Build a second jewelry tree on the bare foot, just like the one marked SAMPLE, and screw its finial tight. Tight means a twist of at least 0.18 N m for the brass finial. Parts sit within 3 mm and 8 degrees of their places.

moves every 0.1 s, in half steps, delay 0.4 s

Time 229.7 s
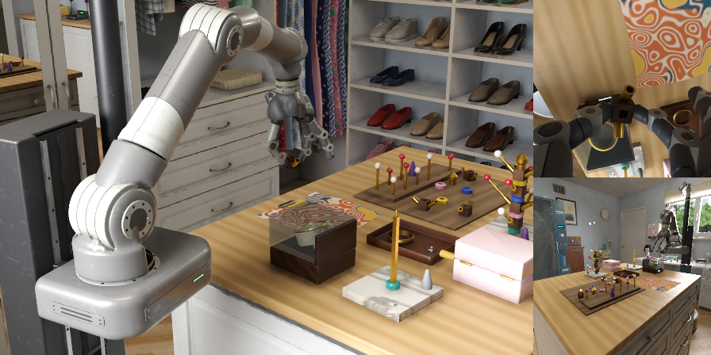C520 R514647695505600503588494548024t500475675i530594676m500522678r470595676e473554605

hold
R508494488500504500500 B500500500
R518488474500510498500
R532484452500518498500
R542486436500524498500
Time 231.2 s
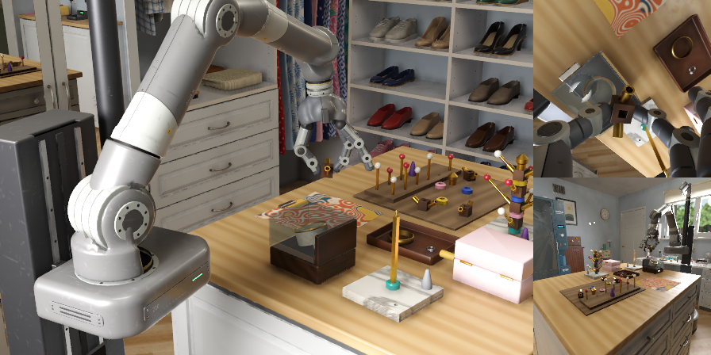C520 R540642660511599499599489497024t500474675i530594676m500522678r470595676e473543587

R557496420500536496500
R557498418500534496500
R557500418498532496500
R552502424498530498500
R542504440500524498500
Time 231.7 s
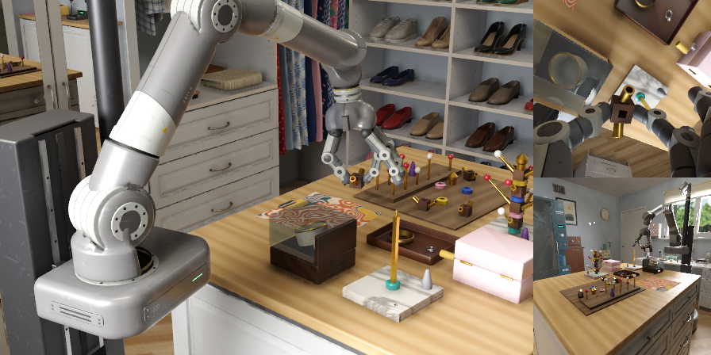C520 R553641640513599494593485466024t500474675i530594676m500522678r470595676e474541581

R530508458500516498500
R514514478
R504516494498502498500
R500510500
hold
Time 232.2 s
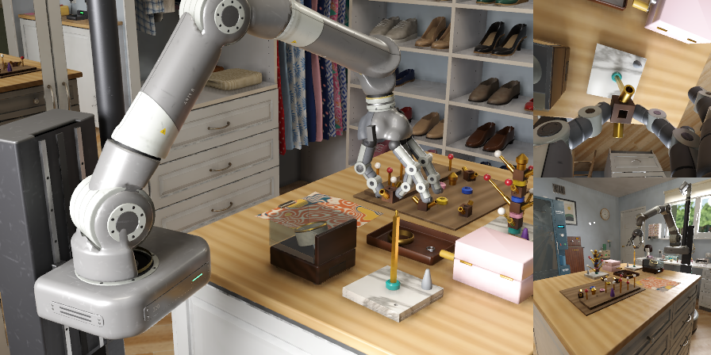C520 R567642621513599490580484442024t500474675i530594676m500522678r470595676e479542578

hold
R498504498500504500500
R498508498500506500500
R498516500
R500522500
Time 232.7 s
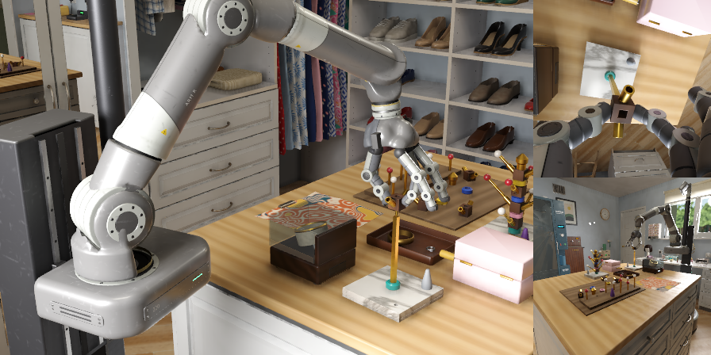C520 R568644619514598489579482441024t500474675i530594676m500522678r470595676e479542578

R500518500
R500512500
R498510500
R498510498
R500506500
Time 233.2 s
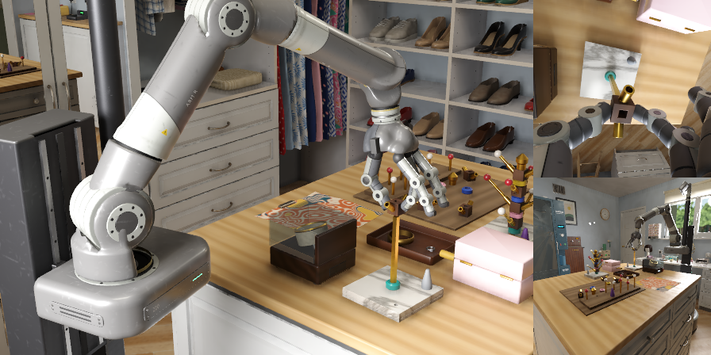C520 R568648619514598489577482439024t500474675i530594676m500522678r470595676e480543579

hold
hold
hold
R500510498
R500524498
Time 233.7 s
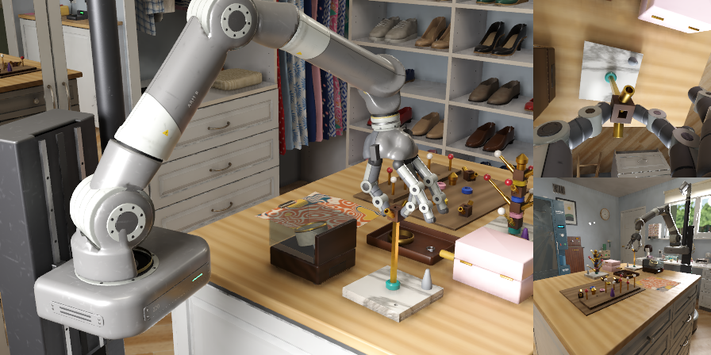C520 R568651619514598489577482439024t500474675i530594676m500522678r470595676e481544580

R500532500496502504500
R502534502490504510500
R502538502482504516500
R504542504476504520500
R504544504474504522500
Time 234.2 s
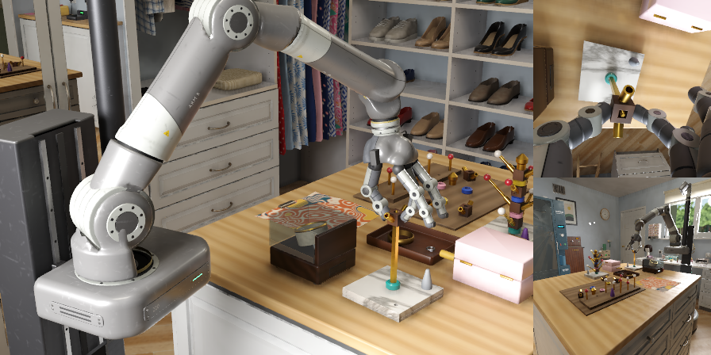C520 R568656619511598487577483438024t500474675i530594676m500522678r470595676e483546581

R504544504472504522500
R504544502472504522500
R504546504472504522500
R504546502474504520500
R502546502478502516500
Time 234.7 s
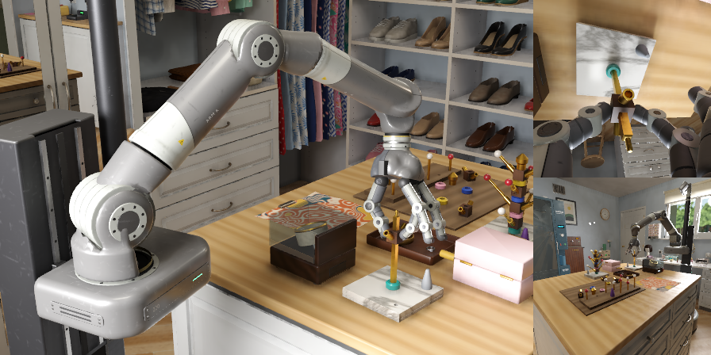C520 R569666619494594466577483439024t500474675i530594676m500521677r470595676e495564594

R500550502488500510500
R500556500496500504500
R500550500
R500540500
R500528500
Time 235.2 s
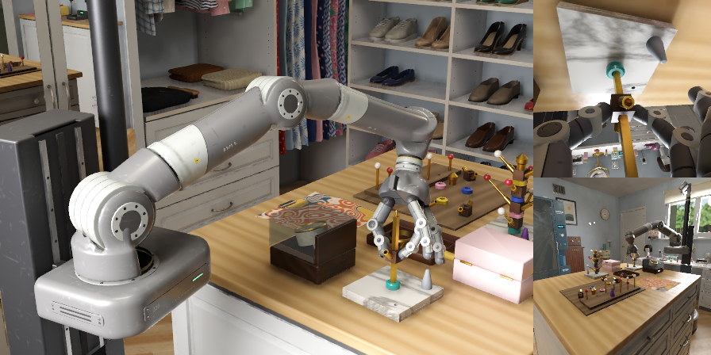C520 R569680620477583448578484440024t500475675i530594676m500522677r470595676e505592605

R500518500
R500508500
Rt500505499m500492498
Rt500502500m500497500
Rt500499500m500501500
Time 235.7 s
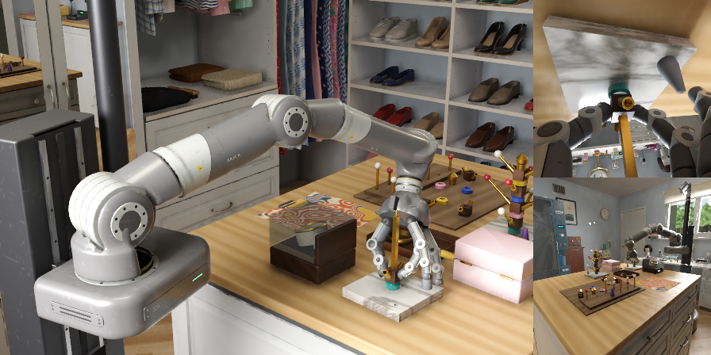C520 R569689620477583448578484440024t500475675i530594676m500522677r470595676e506598606

Rt500498500m500502500
Rt500496500m500503500
Rt500495500m500504500
Rt500495500i500514493m500505500r500514493
Rt500497500i500517491m500505500r500520489
Ri500521488r500522487
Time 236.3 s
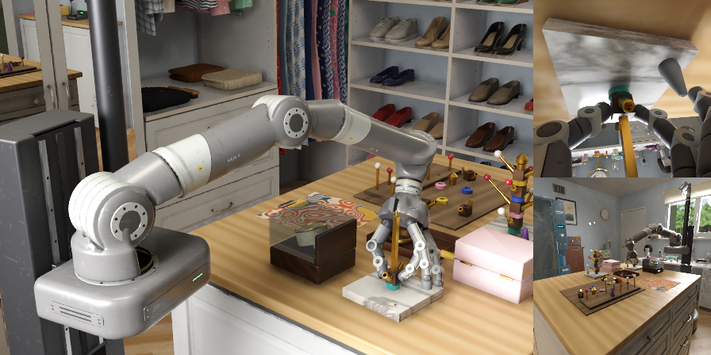C520 R569689620477583448578484440029t500472675i530594676m500525678r470595676e506598606

Ri500518488r500516489
R500500498500502500500i500514490r500511491
Ri500509493r500507494
Rr500505496
Ri500502498
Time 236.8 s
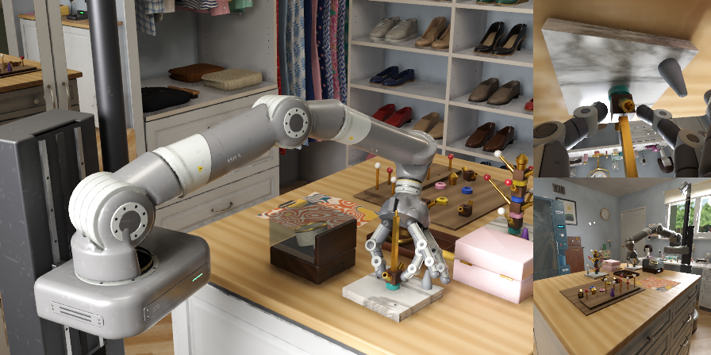C520 R569689620478583448578484440038t500468675i530616665m500530678r470617664e506598606

hold
R500498500
R500486500
R500472502502500498500
R508456510506506492500
R520446518510510488500
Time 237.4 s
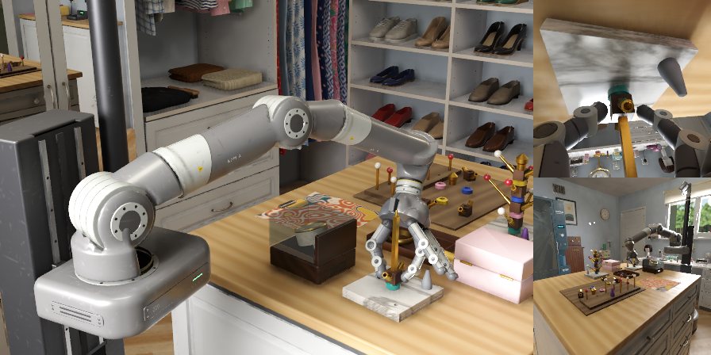C520 R569689620477583449578484439038t500468675i530624657m500530678r470625657e506598605

R530442530516514484500
R534440540520518480500
R532438548520520478500
R526440552520518478500
R518442556522518478500
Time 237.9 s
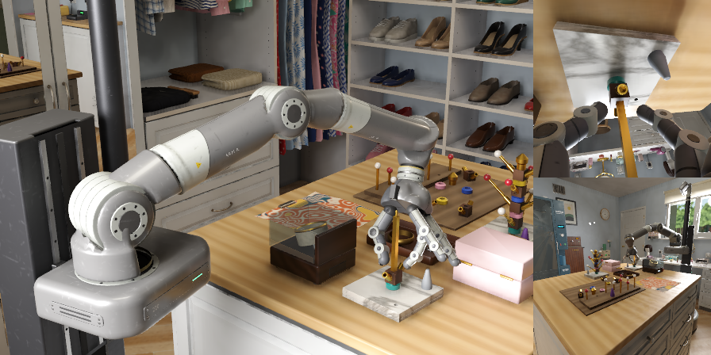C520 R572679623480587455573482434038t500468675i530624657m500530678r470625657e505591603

R506440558522518478500
R484440558518516480500
R464444558514514484500
R442452554510508490500
R428460544
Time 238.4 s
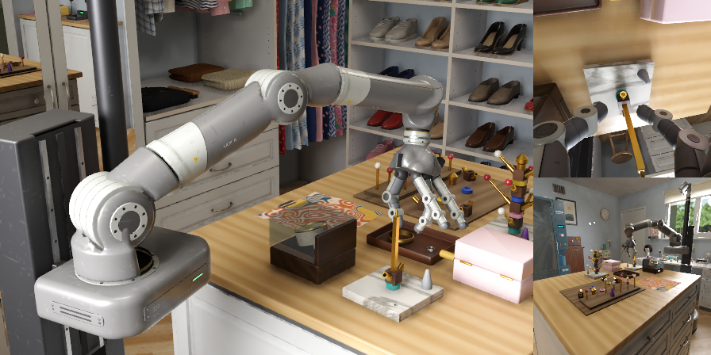C520 R579663638493597475556484419038t500468675i530624657m500530678r470625657e502580601

R424470532
R432478522
R452486514
R472490508
R488494504
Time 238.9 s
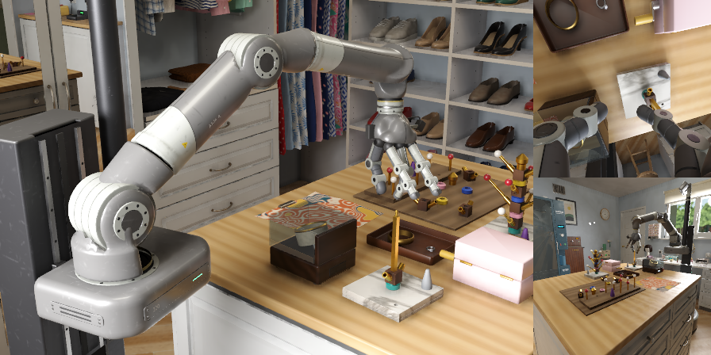C520 R563649653501599485548486413038t500468675i530624657m500530678r470625657e488563601

hold
hold
hold
B497500499
B490500494
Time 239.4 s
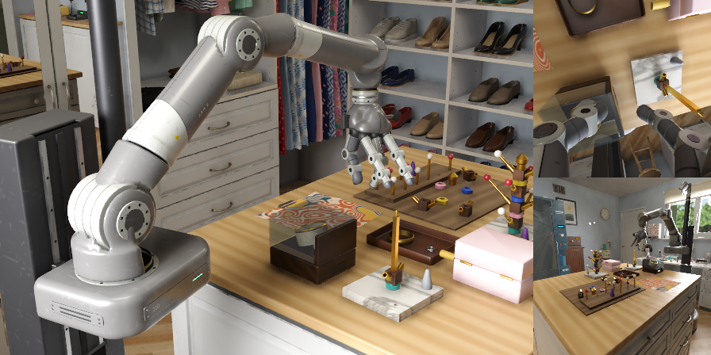C520 R556647655501599485548486413038t500468675i530624657m500530678r470625657e483558601

R498500500 B480500488
B469501482
B459501477
B451501473
R498500500 B444501470
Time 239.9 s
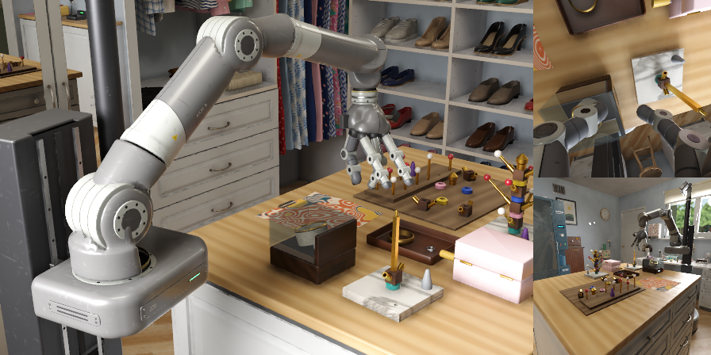C520 R553647654500599485546486412038t500468675i530624657m500530678r470625657e480559602

B439502466
B436502464
B434502464
B435502464
B438502465
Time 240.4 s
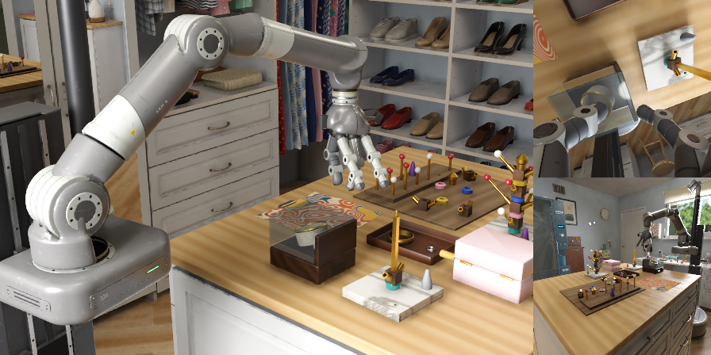C520 R540647654499599485537486408038t500468675i530624657m500530678r470625657e461559610

R502500498 B441502468
B447502471
B455501476
B464501482
B474501486
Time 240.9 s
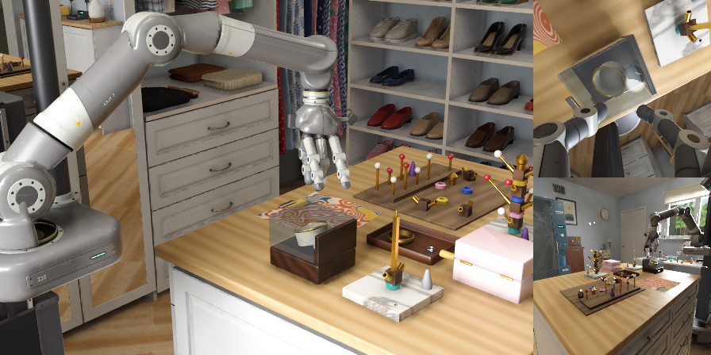C520 R522647656497599485523486404038t500468675i530624657m500530678r470625657e439559622

R500500500 B485501492
B494500497
B496500496
B492501490
B486501483
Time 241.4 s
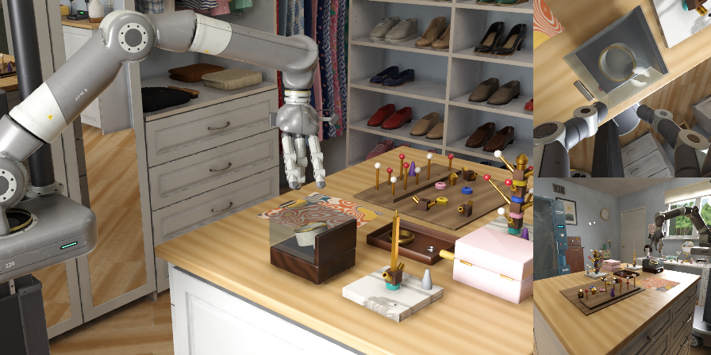C520 R514647658496599485517486402038t500468675i530624657m500530678r470625657e428559630

R498498500 B481501478
R500498498 B475501473
B470501466
B465502461
B461502455
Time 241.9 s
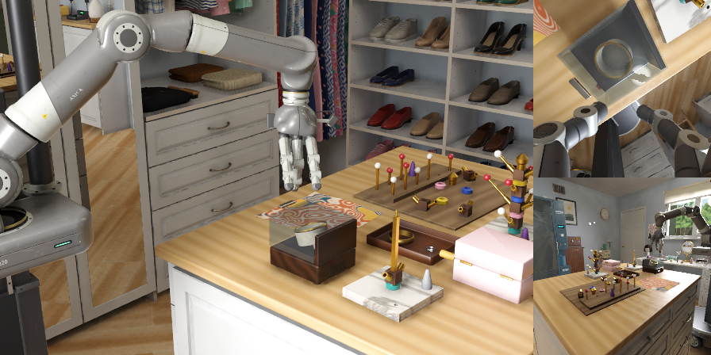C520 R513647654495599486512486402038t500468675i530624657m500530678r470625657e426559631

B456502451
R500500500 B452503446
R498500500 B448503440
B445503437
B441504432
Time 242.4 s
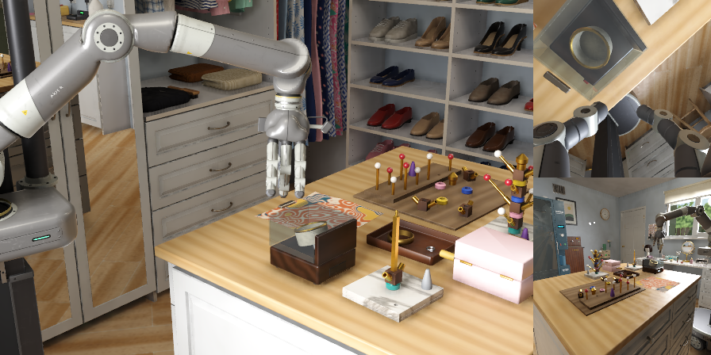C520 R505647642492599487494486401038t500468675i530624657m500530678r470625657e416559635

B438504428
R500500498 B435505426
B434505423
B432505422
B430505421
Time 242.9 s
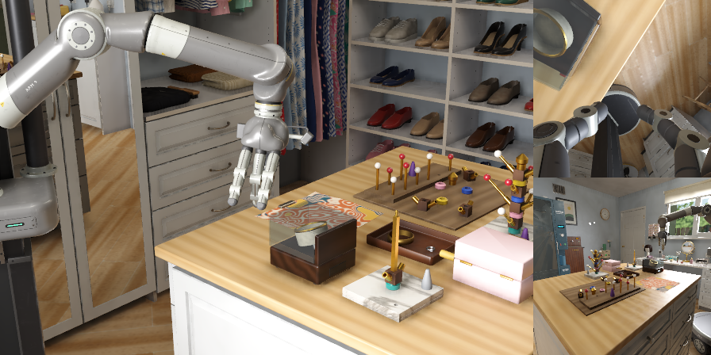C520 R490647627489599489469486406038t500468675i530624657m500530678r470625657e403559643

B429506418
B429506417
B429506418
B429506419
B430506420
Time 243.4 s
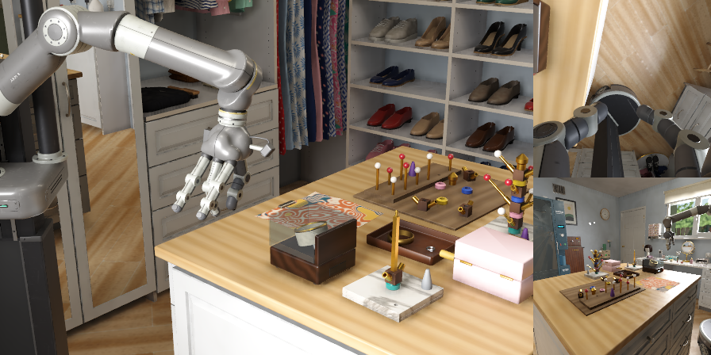C520 R471647617487599493444486419038t500468675i530624657m500530678r470625657e390559658

B431506421
B432506423
B434505427
B436505430
B439505432
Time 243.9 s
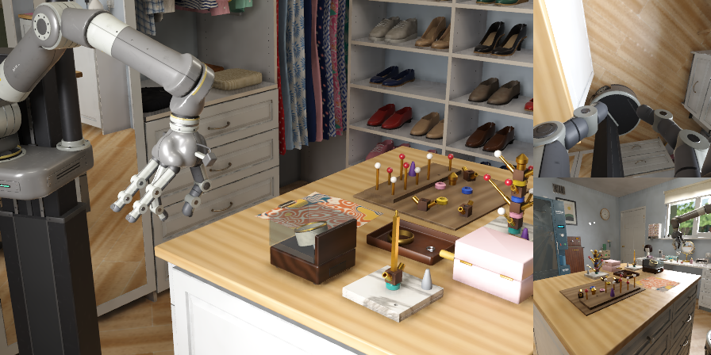C520 R445647611485599497421486441038t500468675i530624657m500530678r470625657e383559676

B442504435
R500500500 B445504441
B449503445
B453503450
B458502454
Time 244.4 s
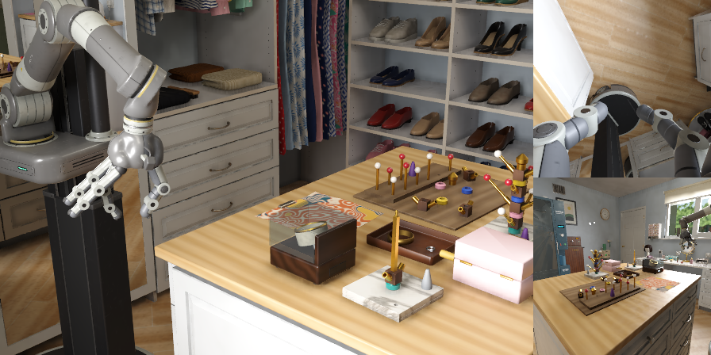C520 R423647614485599502407486466038t500468675i530624657m500530678r470625657e381559694

R500500500 B462502460
B466502466
B471501472
B477501478
B482501483
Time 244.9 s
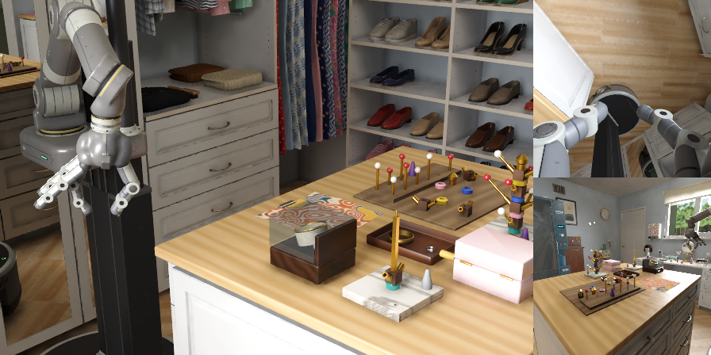C520 R408647620486599505402486486038t500468675i530624657m500530678r470625657e383559707

R500500500 B487500488
B492500494
B496500498
B494500505
B486500516
